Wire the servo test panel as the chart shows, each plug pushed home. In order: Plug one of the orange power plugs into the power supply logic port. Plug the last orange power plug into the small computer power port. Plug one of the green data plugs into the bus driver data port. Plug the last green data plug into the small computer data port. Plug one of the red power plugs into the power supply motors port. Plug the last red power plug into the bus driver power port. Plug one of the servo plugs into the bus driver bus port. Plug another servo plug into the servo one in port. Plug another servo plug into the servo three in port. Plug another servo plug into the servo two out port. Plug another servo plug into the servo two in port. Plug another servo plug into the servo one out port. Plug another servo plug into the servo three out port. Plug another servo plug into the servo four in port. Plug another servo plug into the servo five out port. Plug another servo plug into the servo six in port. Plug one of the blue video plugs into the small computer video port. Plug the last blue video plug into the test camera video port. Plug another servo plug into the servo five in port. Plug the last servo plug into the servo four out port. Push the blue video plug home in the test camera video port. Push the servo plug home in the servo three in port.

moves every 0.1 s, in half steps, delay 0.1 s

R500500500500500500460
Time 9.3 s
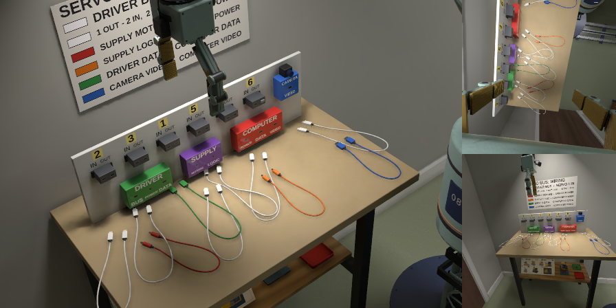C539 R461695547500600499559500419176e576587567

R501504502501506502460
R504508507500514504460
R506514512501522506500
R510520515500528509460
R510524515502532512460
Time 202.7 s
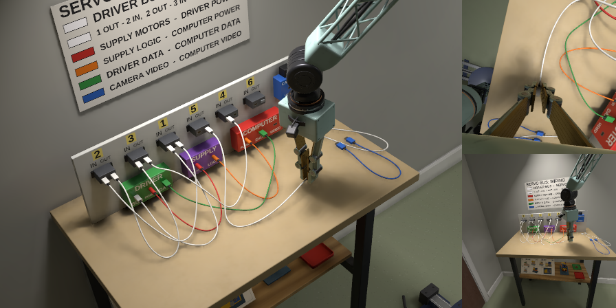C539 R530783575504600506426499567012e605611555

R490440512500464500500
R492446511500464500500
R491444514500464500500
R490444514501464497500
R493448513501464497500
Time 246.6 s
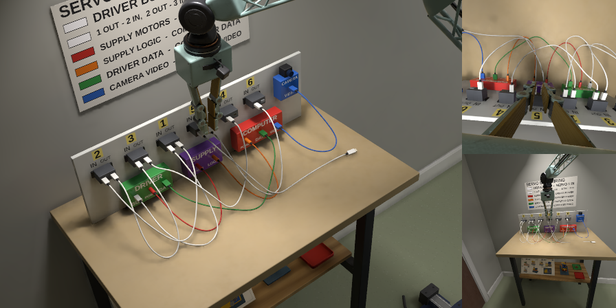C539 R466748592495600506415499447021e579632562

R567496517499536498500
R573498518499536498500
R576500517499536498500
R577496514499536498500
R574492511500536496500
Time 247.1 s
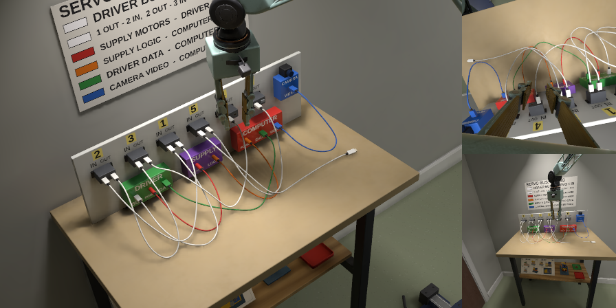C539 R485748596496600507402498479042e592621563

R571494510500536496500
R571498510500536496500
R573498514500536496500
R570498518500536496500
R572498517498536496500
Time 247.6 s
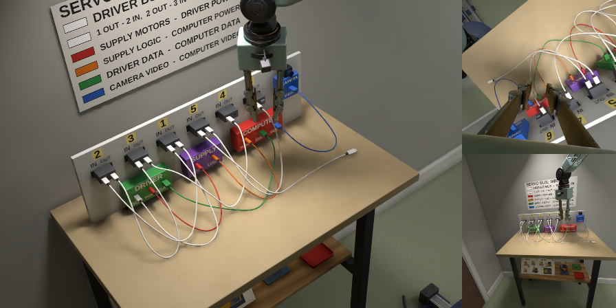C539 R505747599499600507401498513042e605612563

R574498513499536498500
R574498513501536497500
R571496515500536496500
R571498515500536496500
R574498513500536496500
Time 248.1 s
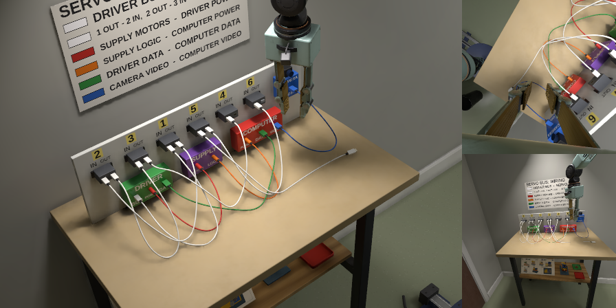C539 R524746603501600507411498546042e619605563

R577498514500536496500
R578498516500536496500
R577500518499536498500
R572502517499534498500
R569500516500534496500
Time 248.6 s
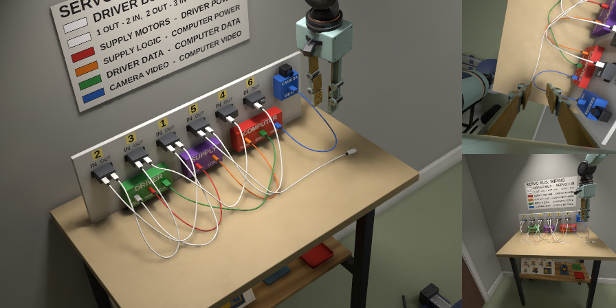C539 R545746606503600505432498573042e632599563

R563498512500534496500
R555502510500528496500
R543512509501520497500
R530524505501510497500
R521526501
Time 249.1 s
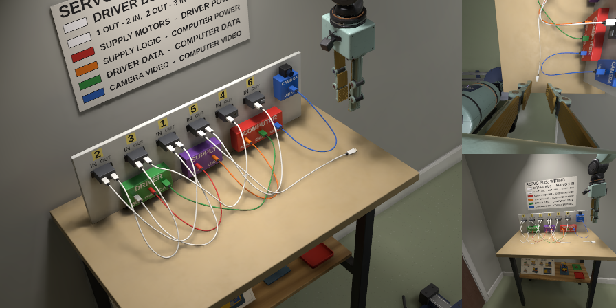C539 R559748609505600504452499588042e642596562

R509518500501500497500
hold
R500500500
hold
R499506498500500500480
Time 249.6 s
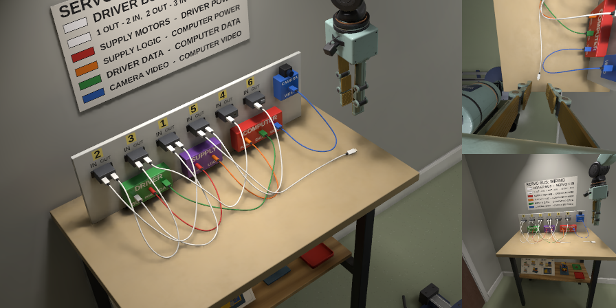C539 R562751609506600504453500588042e641597563

R496526497500506500500
R496550497500510500500
R497578499500508500500
R504594498
R502602499
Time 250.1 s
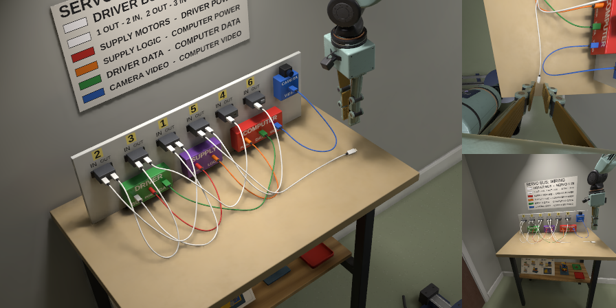C539 R562764609507600503458500591022e634599566

R502600499
R500584500
R500564500
R500532500
R500510500
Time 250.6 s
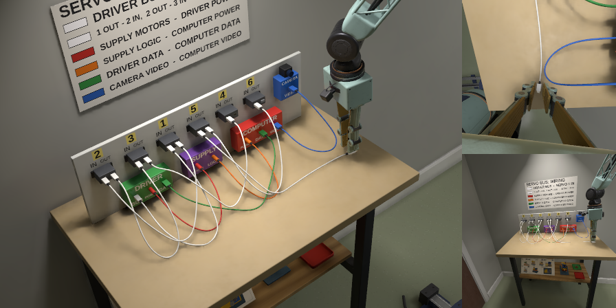C539 R562787609507600503458500591022e619607574

hold
hold
R499508503500500500503
R499514503500500500503
R499520503500500500503
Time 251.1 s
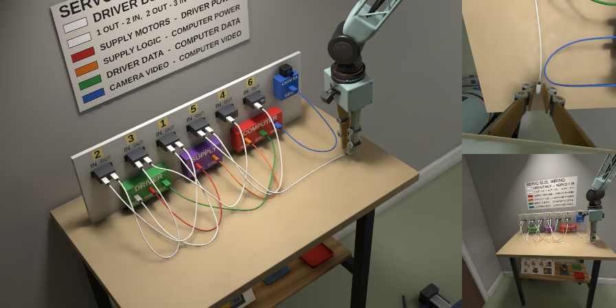C539 R562788609506600503458500591022e618608575

R500516500500500500496
R500516500
R501512497
hold
R500504500500500500490
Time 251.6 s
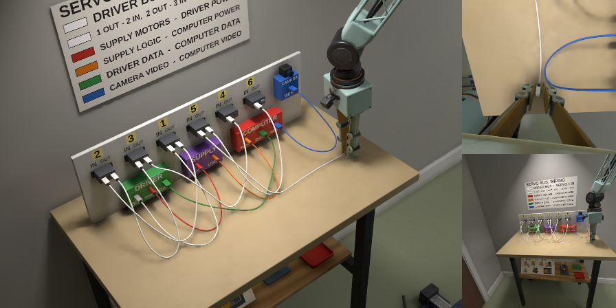C539 R562792609507600503458500591021e615610577

R500504500500500500479
hold
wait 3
R500502500500500500514
R500500500500500500509
R500492500
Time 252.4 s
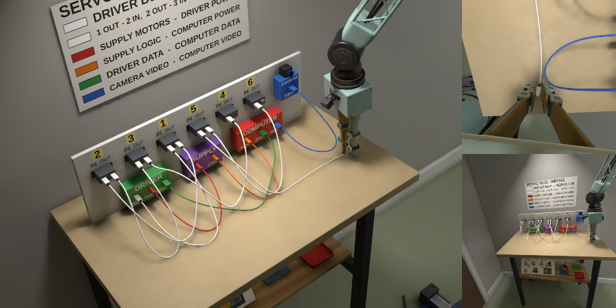C539 R562792609506600503458500591014e615610576

R502482499
R502476499
R503478501
R501486502
hold
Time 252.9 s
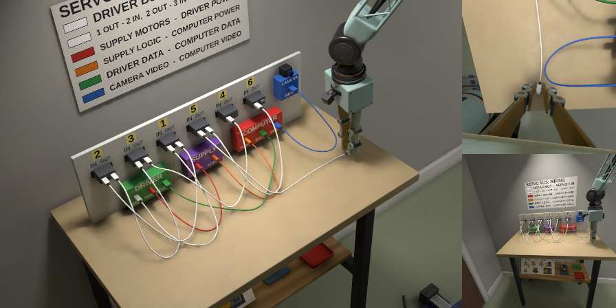C539 R562788609506600504458499591023e618608575

hold
hold
R500508500500502500503
R498516501500502500503
R498520501500502500503
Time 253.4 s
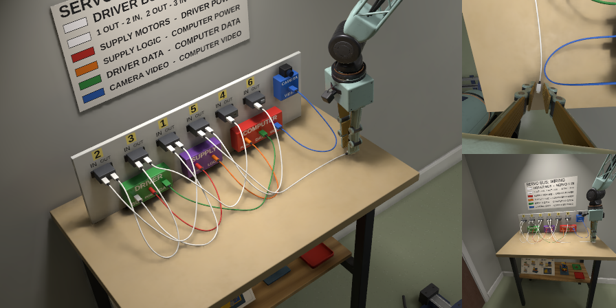C539 R562788609506600503459500591023e618608575

R498518501500502500496
R498516501
R500514500
hold
R500506500500500500490
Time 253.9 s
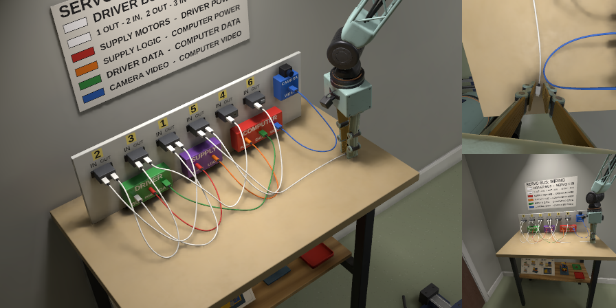C539 R562792609506600503460500592021e615610577

R500506500501500497490
R500506500501500497486
hold
hold
hold
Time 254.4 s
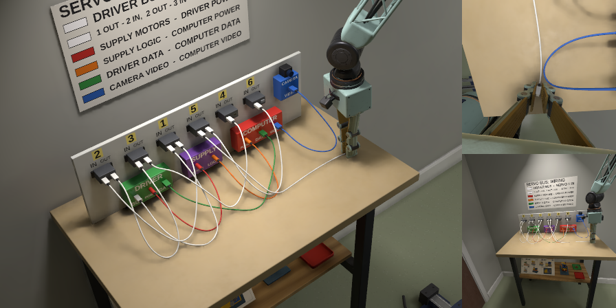C539 R562792609507600504460500592014e615610577

R500506500500500500500
hold
hold
R500504500500500500514
R500500500503500501508
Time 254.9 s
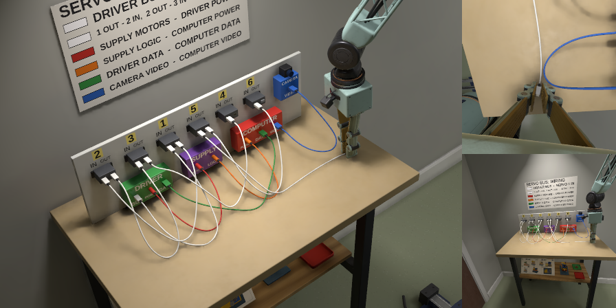C539 R562792609506600503460500592013e615610577

R500498500513500507500
R501494497523498513500
R502494495525498514500
R502496495523500513500
R502496495517500511500
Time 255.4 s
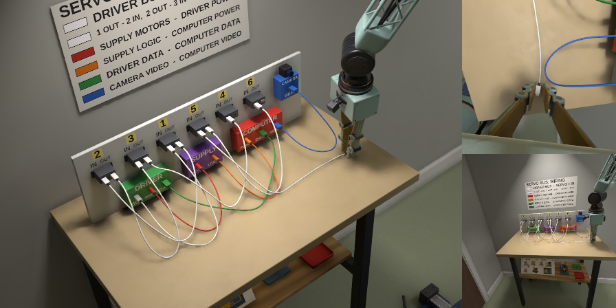C539 R562791609499599516460485590022e619607571

R500496496512498510500
R499500498
R500504500
hold
hold
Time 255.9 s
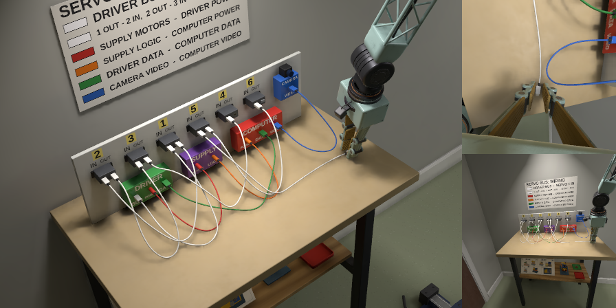C539 R562791608492597525461474588022e620605567

hold
R500502500500500500478
hold
hold
hold
hold
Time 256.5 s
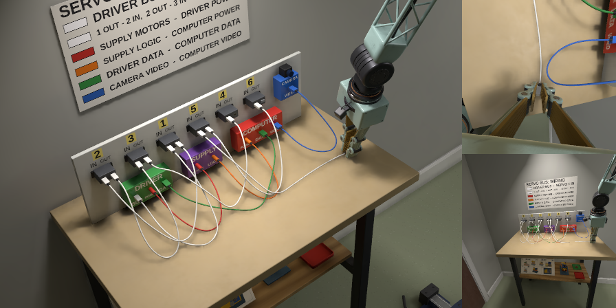C539 R562791608492597525461474588013e620605567

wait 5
R500502500
hold
hold
R503480494
R503454485
R492428472502500499500
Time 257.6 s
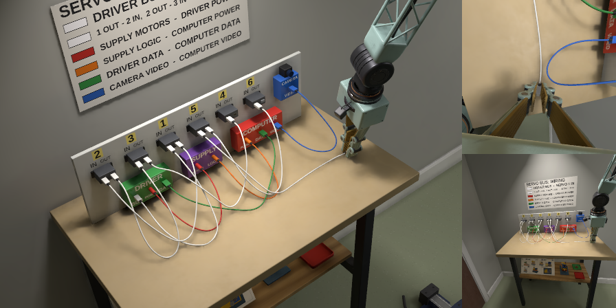C539 R562790608492597525461474588012e622604566

R476416463
R469408458
R468408460497498499500
R473424474491486496500
R481440490486476490500
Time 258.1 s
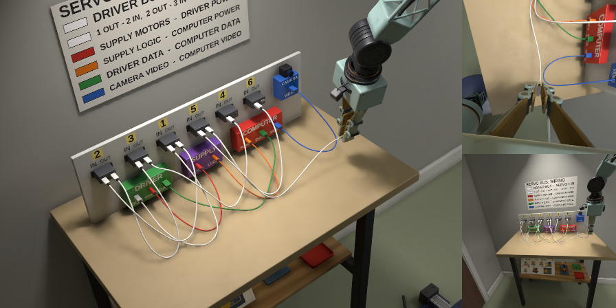C539 R558770600492596526461473588012e638596554

R484452499483468489500
R487452498483466489500
R483452498483466489500
R474452498485468488500
R462464502486466487500
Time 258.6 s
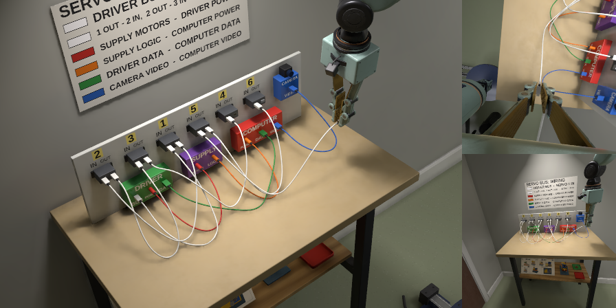C539 R553752597496599511435488575012e643595555

R458478502487464489500
R462492504492464493500
R470496502497462499500
R462500502499462503500
R451502501501462502500
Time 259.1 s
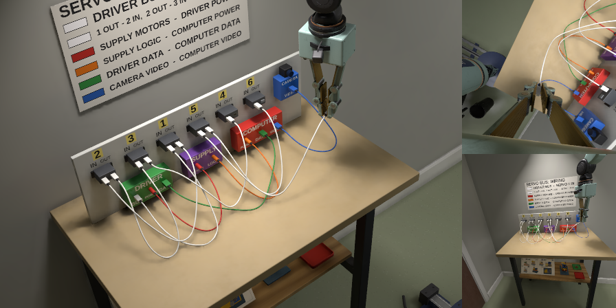C539 R543746597502600503413501550012e634598560

R443504503500462500500
R441502504500462500500
R439504505499462503500
R437506501500462504500
R439504500500464504500
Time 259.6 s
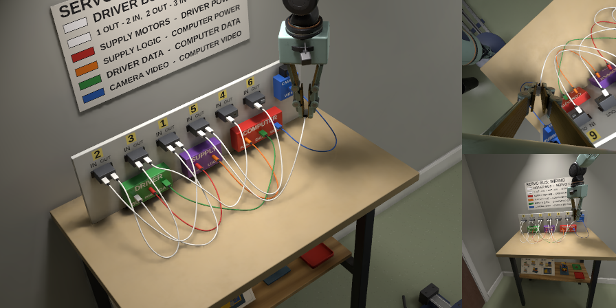C539 R528746599502600503401501515012e622603562

R440502497501462502500
R439502500501462502500
R436504502499462503500
R438504503499462503500
R441504504500462504500
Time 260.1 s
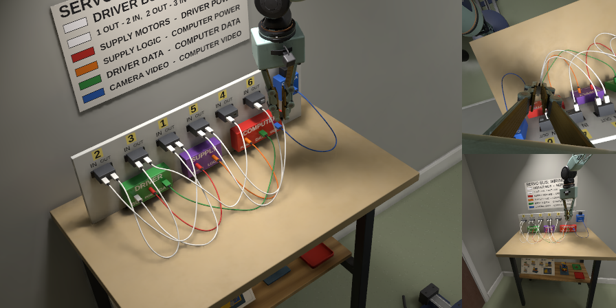C539 R511747599501600503402501479012e610610564

R445502502500464504500
R447502503500464504500
R461502502501468502500
R474502502501474502500
R469508509499484503500
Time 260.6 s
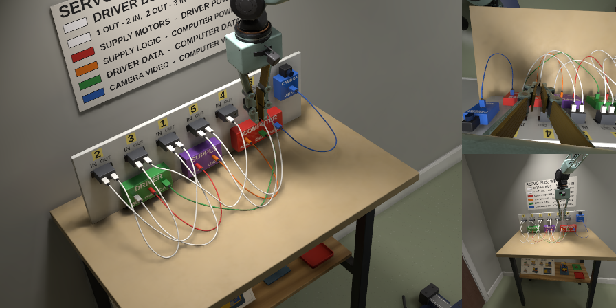C539 R497748600499600502415501447012e600616566

R460518519
R466526525
R478526523
R491514514
hold
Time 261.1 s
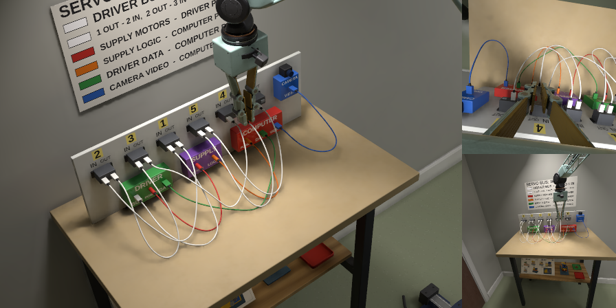C539 R489752604499600501419500441012e592622569

hold
R500498500
hold
R499500503
R495500507
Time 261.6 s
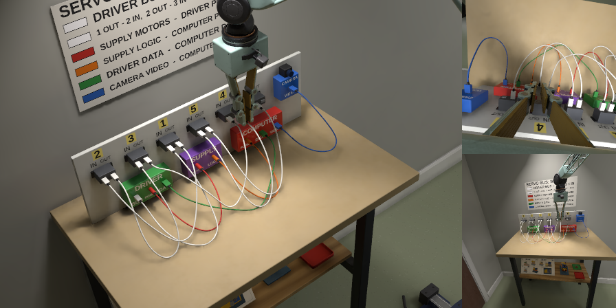C539 R488753605498600502419499441012e593622569

R491500514
R490502514
R490502512
R491502509
R491500509503500501500
